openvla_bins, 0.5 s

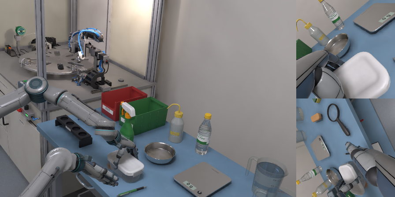R -135 220 1188, 57 -38 73, 26 92 28, 26, tips 55 104 74, 27 140 93, 4 150 97, -18 141 93, -40 121 80. L -92 277 1408, -6 92 38, -74 22 -63, 93, tips 15 9 122, 21 -100 120, 3 -97 123, -12 -99 120, -28 -92 103. Camera 1757, 10 -91 -41

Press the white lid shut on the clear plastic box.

128 128 128 128 128 128 71 128 128 128 128 128 128 128 128 128 128 128 128 128 128 128 129 115 122 128 128 128 213 128 128 128 128 128 128 128 128 128 128 128 128 128 128 128
